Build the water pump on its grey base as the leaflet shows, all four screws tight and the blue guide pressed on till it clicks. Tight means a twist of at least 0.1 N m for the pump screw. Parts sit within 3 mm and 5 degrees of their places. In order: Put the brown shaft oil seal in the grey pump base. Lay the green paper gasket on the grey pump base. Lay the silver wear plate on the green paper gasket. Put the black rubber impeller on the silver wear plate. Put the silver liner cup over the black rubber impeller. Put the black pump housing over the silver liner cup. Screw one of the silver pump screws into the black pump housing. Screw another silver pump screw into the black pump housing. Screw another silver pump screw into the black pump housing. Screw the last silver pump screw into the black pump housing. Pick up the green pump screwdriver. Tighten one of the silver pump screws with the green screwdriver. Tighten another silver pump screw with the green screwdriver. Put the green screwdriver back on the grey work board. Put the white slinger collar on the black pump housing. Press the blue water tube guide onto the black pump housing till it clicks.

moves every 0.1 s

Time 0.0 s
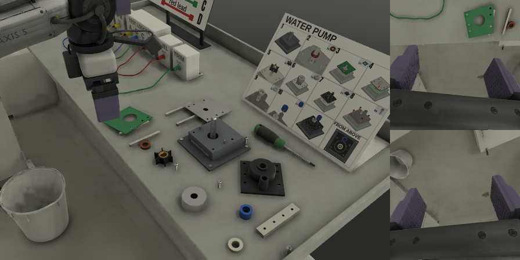C540 R460598384500600500540500408094e394563337 L449597496500600500540500408094e403585553

hold
B501498501
B502492502
B504483504
B506474507
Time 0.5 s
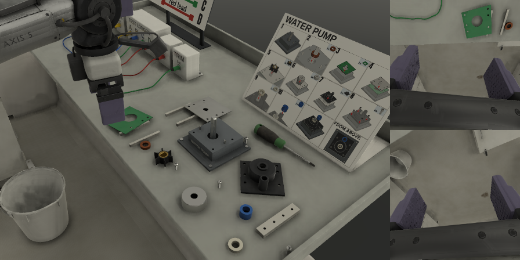C540 R463598381500600500541500409094e396563335 L451597493500600500541500409094e404585551

B508466509
B509458511
B510451513
B512445515
B513440516
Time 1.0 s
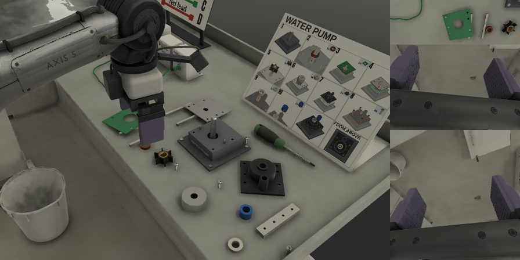C540 R481598368500600500545500411094e415563319 L465597479500600500545500411094e414585536

B512435517
B512431518
B512428519
B511427519
B510426519
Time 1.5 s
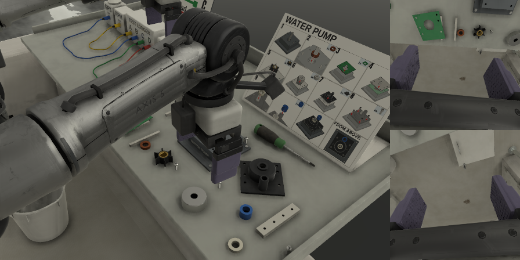C540 R508598347500600500550500414094e445563295 L484597457500600500551500414094e430585512

B509427519
B507428519
B506432518
B506436517
B504441515
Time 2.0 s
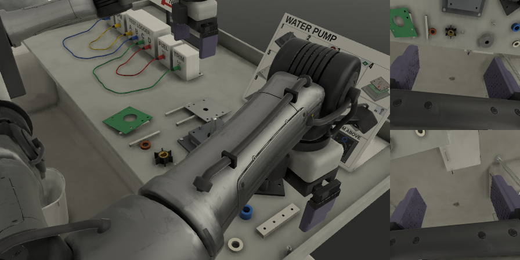C540 R534598328500600500556500417094e475563272 L503596436500600500556500417094e445585487

B502446514
B502453512
B502461511
B501469508
B500477506
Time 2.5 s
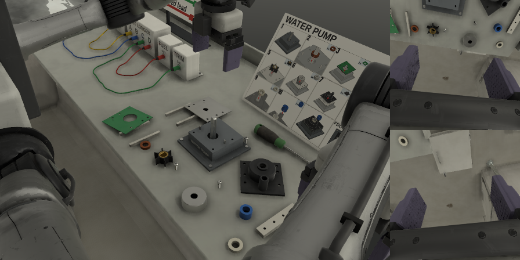C540 R549598316500600500559500419094e494563257 L513597423500600500559500419094e455585470

B500485504
hold
hold
hold
hold
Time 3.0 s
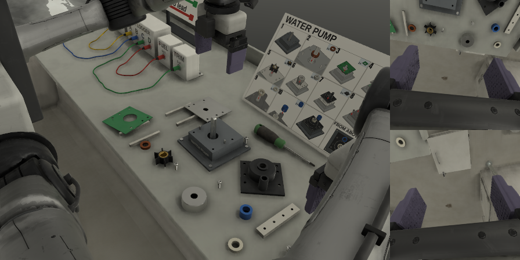C540 R550598315500600500560500420094e497563255 L514597422500600500560500420094e456585468

hold
hold
R500501500
R500503499501499501500
R499507498
R499511497502498501500
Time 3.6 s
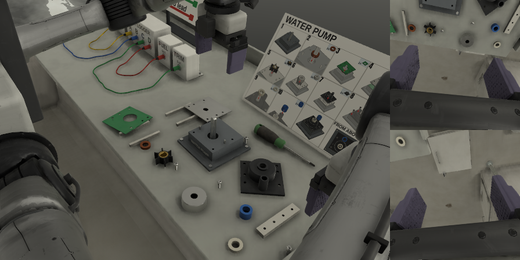C540 R550599315499600501560501420094e497565254 L514597422500600500560500420094e456585468

R498515498503498502500
R498518499504497503500
R497521501505496503500e503524493
R497524504505494503500e505529493
R496527508505492503500e507530495
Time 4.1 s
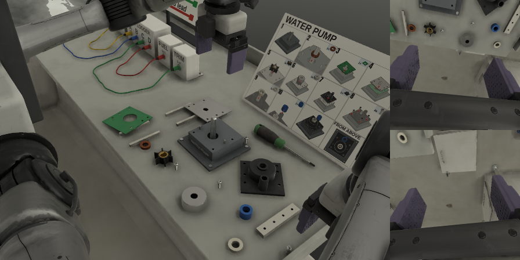C540 R549608314495600507564509424094e498576251 L514597422500600500560500420094e456585468

R495528512506491503500e509531498
R494529517506490503500e512534501
R493528523506488503500e515536504
R492527529506485503500e518534508
R491526535506484502500e520531513
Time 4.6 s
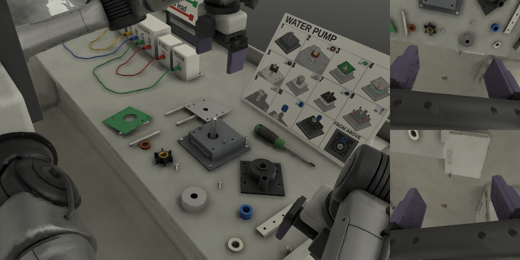C540 R546623325487598517578521441094e505593252 L514597422500600500560500420094e456585468

R489523539506483501500e522529518
R487520542505481500500e524525522 Le500499499
R486516544504479499500e526521525
R484512548504477497500e528516530
R482508549503477497500e528509532
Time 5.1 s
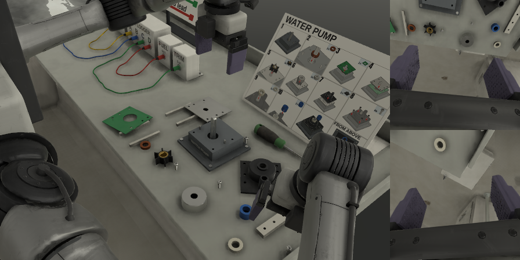C540 R539633346481596519593524473094e517605264 L514597422500600500560500420094e456585468

R481505544501479496500e526503533
R481503541500479495500e525499535
R481501537500479494500e522495534
R482499533499480493500e520490534
R482498529498481493500e517486532 Le500500500
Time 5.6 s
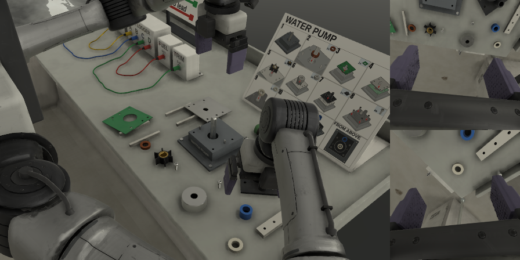C540 R529634367484598512598515510094e530604281 L514597422500600500560500420094e456585468

R484497525498483493500e515484530
R486497521497484493500e512483527 Le500500501
R488498517497486493500e509482524
R490498513497488494500e507484520
R492498510497490495500e505484518
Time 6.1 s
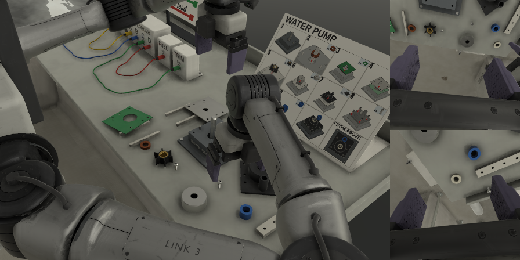C540 R522633377494600504593504536094e535595295 L514597422500600500560500420094e457586468

R493497508498492496500e504487513
R495499506498494496500e503491511
R497499503499496497500e501493507
R499500502
R499499500500499500500
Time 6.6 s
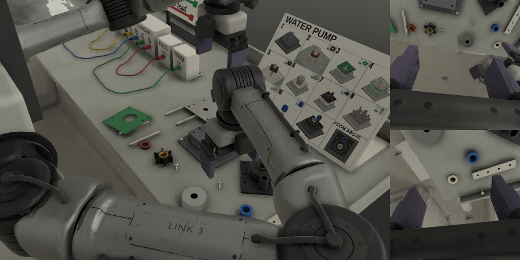C540 R520632380500600500589500545094e537590300 L514597422500600500560500420094e456585468

hold
R500500500
hold
L497503501500502500500
L488512506500506500500e489500517
L477523511500511500500e478496531
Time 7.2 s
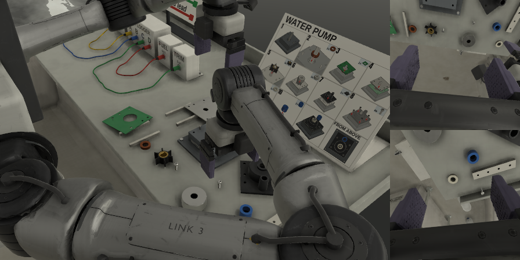C540 R520632380500600500589500545094e537590300 L513598422500600500557500418094e455586470

L466533517500516500500e467490541
L459540519500520500500e460486543
L455543520500522501500e459493541
L455543520500522501500e464510536
L457542520499521501500e466522533
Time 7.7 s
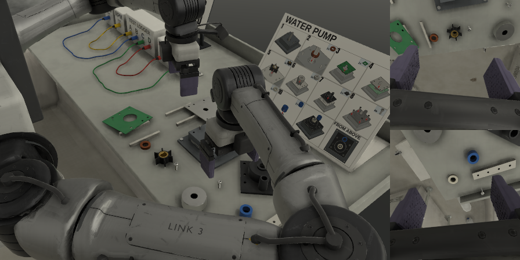C540 R520632380500600500589500545094e537590300 L492618432500600501526501403094e437584490

L460539519499520501500
L468531515500516500500
L477522510500511500500
L489511505
L497503502500502501500
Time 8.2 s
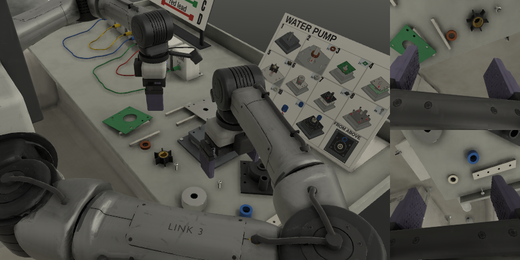C540 R520632380500600500589500545094e537590300 L478632438500600500502500400094e425593500

L500500500
hold
L499504500500503500460
L497514499500511500460
L493527498500522500460
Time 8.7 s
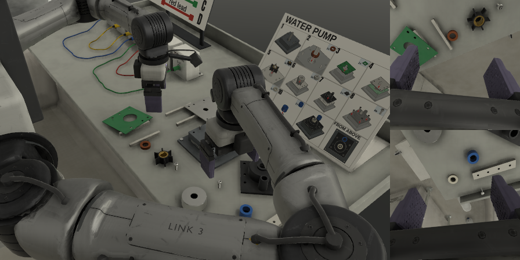C540 R520632380500600500589500545094e537590300 L478635439500600500495500400094e425594501

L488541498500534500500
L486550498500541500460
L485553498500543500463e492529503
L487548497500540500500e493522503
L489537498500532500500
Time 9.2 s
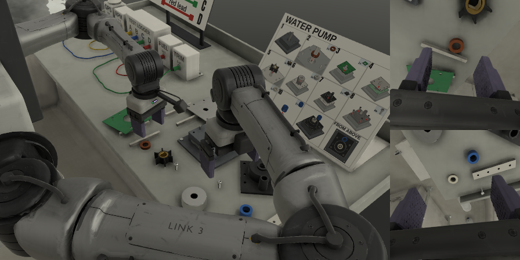C540 R520632380500600500589500545094e537590300 L471658437500600500433500426056e422608502

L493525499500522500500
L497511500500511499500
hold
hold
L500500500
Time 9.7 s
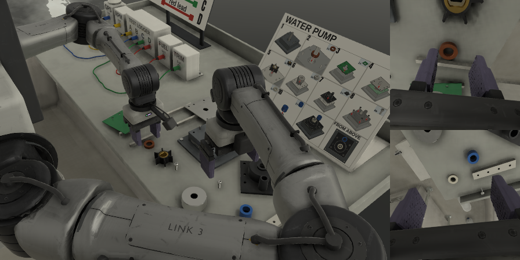C540 R520632380500600500589500545094e537591300 L469665437500600500419500441046e420611502

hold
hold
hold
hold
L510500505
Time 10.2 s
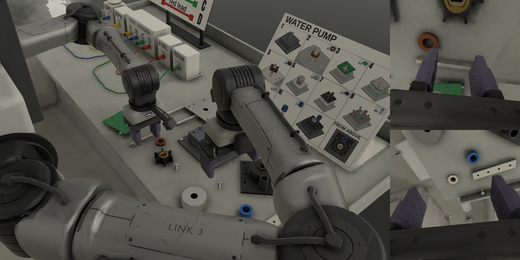C540 R520632380500600500589500545094e537591300 L469665437500600500420500440046e420611502

L520500511
L524500513
L520500512
L512500507
L505500503500500500500
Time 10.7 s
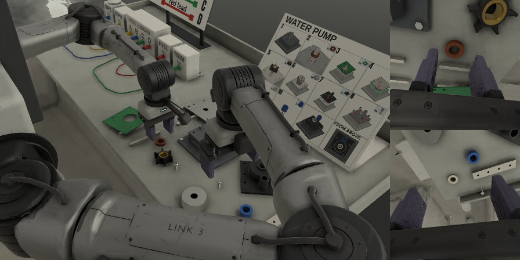C540 R520632380500600500589500545094e537591300 L478665442500600500420500440046e422611501

hold
hold
L499510500
L499519500
L499521499
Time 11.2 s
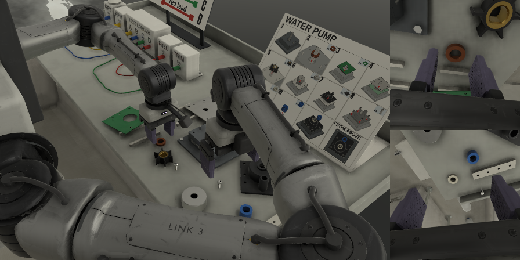C540 R520632380500600500589500545094e537591300 L478669442500600500420500440046e422613501

L499515499
L500508500
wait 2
L500500500500500500460
L499500500500500500460
L500500500500500500460
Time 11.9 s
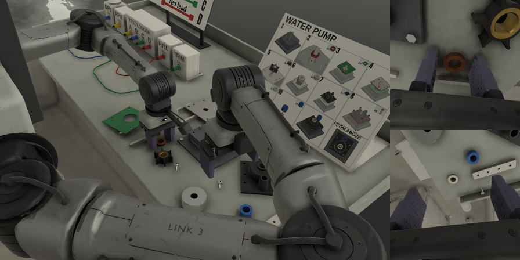C540 R520632380500600500589500545094e537591300 L478673442500600500420500440046e422615501

L500500500
hold
L500500500500500500461
hold
hold
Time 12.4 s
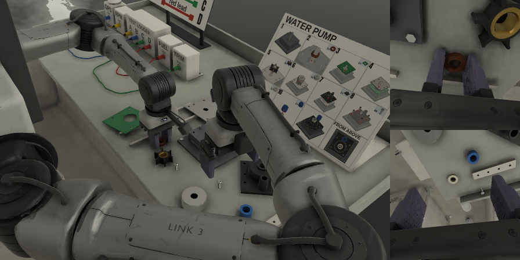C540 R520632380500600500589500545094e537591300 L478673442500600500420500440028e422615501

hold
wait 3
L504484500
L509466499
L515449499e511468498
L519444498
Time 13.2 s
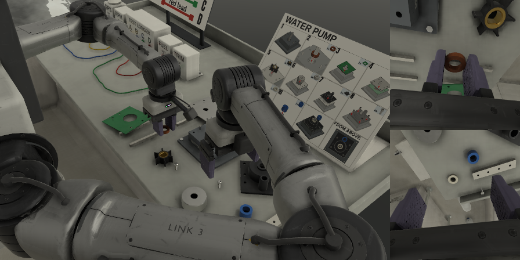C540 R520632380500600500589500545094e537591300 L482658442500600500420500440028e424609500

L531447498
L544459496
L556477495
L560492494
L553501495
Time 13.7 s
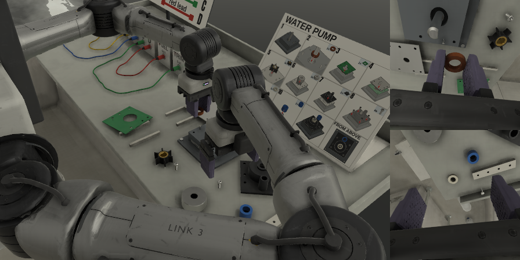C540 R520632380500600500589500545094e537591300 L507644440499600500420499441028e440599490

L540503496
L521503499
L508502500
hold
hold
hold
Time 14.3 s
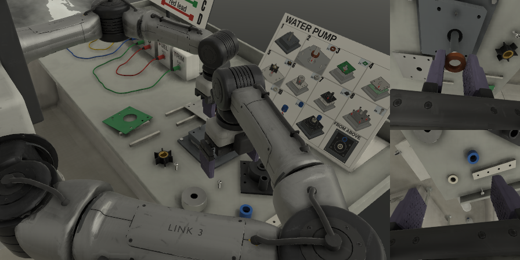C540 R520632380500600500589500545094e537591300 L515644439500600500420500440028e446600483

hold
L499501501
hold
hold
hold
L500505500
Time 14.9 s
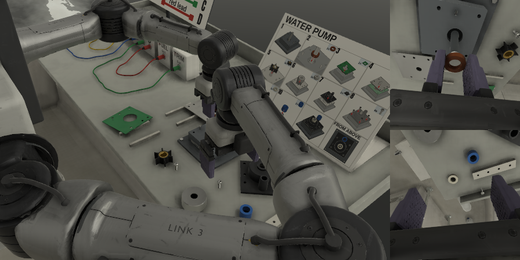C540 R520632380500600500589500545094e537591300 L515645439500600500420500440028e446600483

L500509500
L500513500e500503500
L501514500
L501520500
L499526499
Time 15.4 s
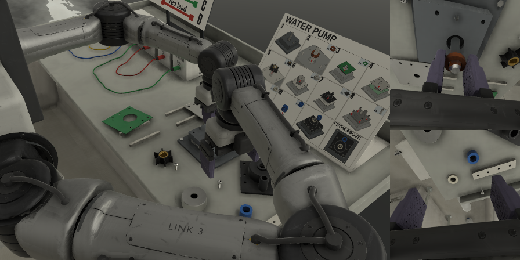C540 R520632380500600500589500545094e537591300 L515653439500600500420500440028e446603483

L500527499
L500525500
L500520500
L500512500
L500506500
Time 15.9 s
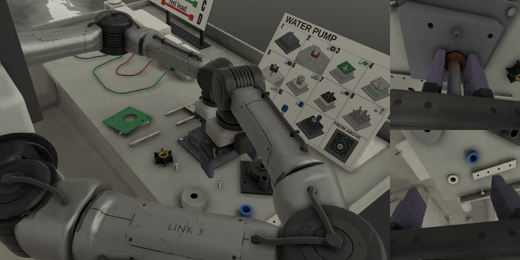C540 R520632380500600500589500545094e537591300 L515663439500600500420500441028e446609483

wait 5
L500499500
hold
hold
hold
L500500500500500500515
hold
hold
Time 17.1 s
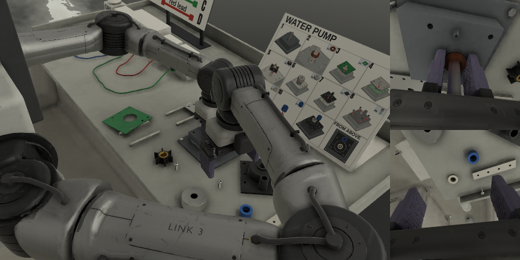C540 R520632380500600500589500545094e537591300 L515663439500600500420500440028e446609483

hold
hold
hold
hold
hold
L500494500
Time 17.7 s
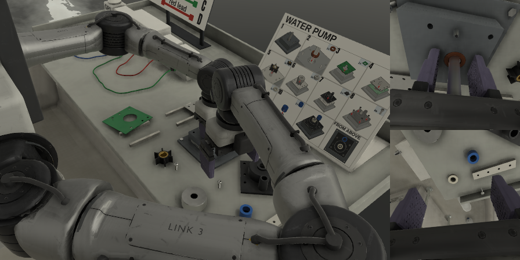C540 R520632380500600500589500545094e537591300 L515663439500600500420500440043e446609483

L500484500
L501474500
L501468500
L500469500e502479500
L500473500
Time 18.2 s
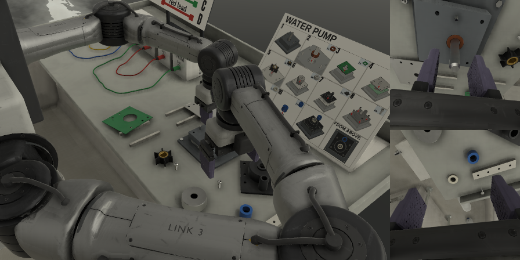C540 R520632380500600500589500545094e537591300 L515649439500600500420500440043e446602483

R494502506500503500460 L496480504500503500471
R483507516500507499460 L489487509500508500500
R472512525500511499460e508497534 L482493515500513500500
R466514530500513499460e508496544 L479496519501515500500
R463514532500515499460 L478498520501517499500
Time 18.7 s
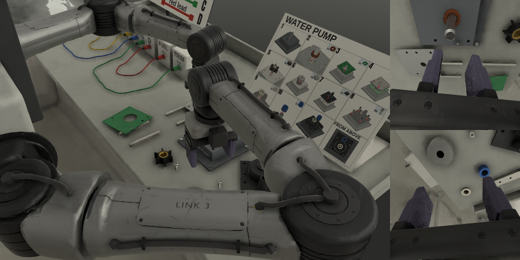C540 R509637390502600500595498530068e539590312 L508644446501600501410501456030e440598489

R461515534500516499460 L476500521500518499500
R458516537501517499460 L473502523500520499500
R456517539501518499460 L472505524500520499500
R454518540500519499500 L472510524500521499500
R453519540500519499500e484506571 L471516525500522499500
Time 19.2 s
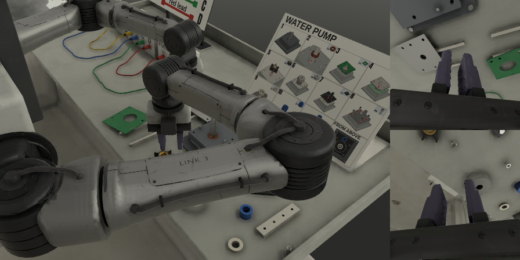C540 R486646410504600499600496499024e538593345 L494646457503600500400503491014e425600500

R453519541500519499500 L470519526500522499500
R453518542500520499500 L470519525500522498500
R453518542500520499500 L471518525500522499500
R453518540500519498500 L472517525500522499500
R455517539500518498500 L472516524499521499500
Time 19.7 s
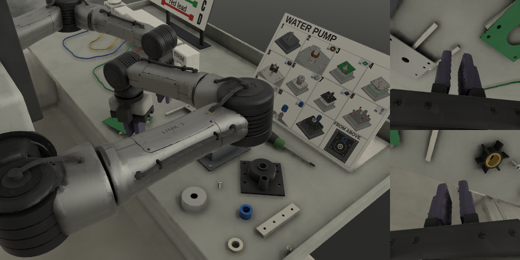C540 R462655431506600497593493465015e524598379 L479656471505600498405506531014e406605509

R458516537500517499500e463510546 L473515522499520498500
R461516536500517499500 L475515521499518499500e466504508
R463515533500516499500 L477514520500517499500e470499506
R465513531500514499500 L478511519500516499500e473499504
R469513528500513500500 L480511517499515499500
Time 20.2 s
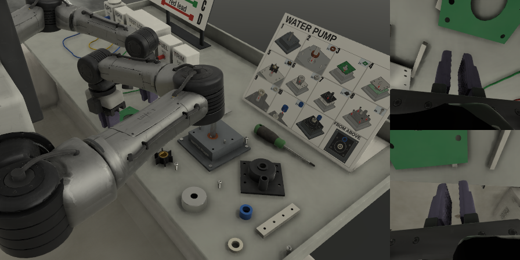C540 R442663448507600494580490441015e504604400 L467663481506600495419508559014e390607513

R477509520500510500500 L485509512499511499500
R490504510 L493505506500506500500
R499501503
R502500500501500500500
L500499500500499500500
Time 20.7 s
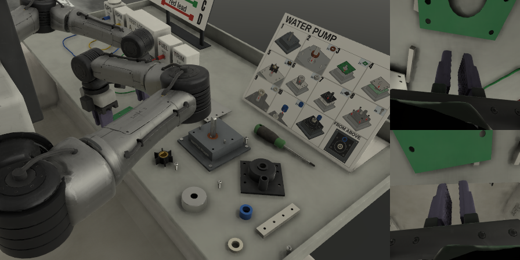C540 R438665452507600494576491435015e497606404 L464665483506600494424509565014e385608513

hold
hold
R502510500 L499511499
R503519500500499500500 L498521497
R502520500 L498522496
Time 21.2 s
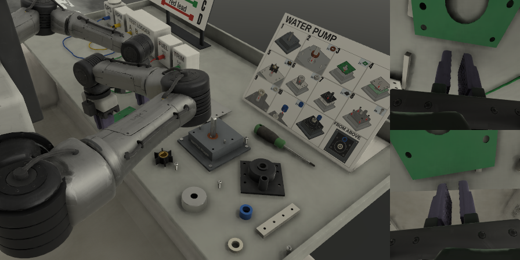C540 R438670452507600494576491436015e498608404 L463670482506600494424509564014e385610513

R502513500 L500515497
R503508502 L500509498
R504504503 L498506497
R505502504 L496504495
R505500504 L496502494
